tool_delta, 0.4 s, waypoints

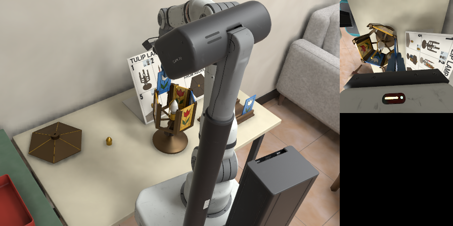R 45 772 1077, 0 100 0, -62 0 78, 4. Base. Camera 1826, 5 67 74, 100 -8 0

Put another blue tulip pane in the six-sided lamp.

R500500534500500500501 B500500500
